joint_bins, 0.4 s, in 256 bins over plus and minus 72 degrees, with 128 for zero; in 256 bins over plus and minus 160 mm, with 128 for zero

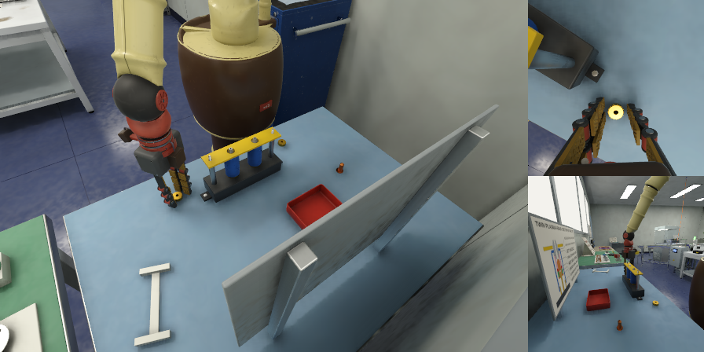R joints 54 27 35 87 0 30 -82, 366 -459 842, 0 0 -100, 47 -88 0, 37. Torso joints 258. Camera 785 -570 1377, -46 45 -76, 67 74 4

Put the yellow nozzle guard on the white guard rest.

128 121 125 131 128 135 117 102 128
